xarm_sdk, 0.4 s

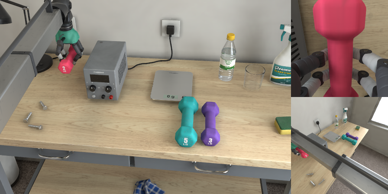R 1100 58 117, 0 0 -100, 0 100 0, 19, tips 19 -16 145, 18 19 146, -18 19 145, -18 -16 145. Camera -123 -462 895, 78 13 -61, 14 -99 -3
arm.set_servo_cartesian([1100.4, 58.1, 116.9, 179.8, -0.1, -180.0])
arm.set_gripper_position(129)
arm.move_thumb(18.6, -16.1, 144.9)
arm.move_index(18.4, 19.0, 145.5)
arm.move_middle(-18.4, 18.6, 145.4)
arm.move_ring(-18.4, -16.0, 144.9)

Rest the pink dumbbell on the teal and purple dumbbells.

arm.set_servo_cartesian([1099.8, 58.5, 122.4, 179.8, -0.1, -180.0])
arm.set_gripper_position(30)
arm.move_thumb(18.5, 14.0, 128.3)
arm.move_index(18.4, -24.5, 117.3)
arm.move_middle(-18.4, -24.5, 118.4)
arm.move_ring(-18.4, 24.9, 118.9)
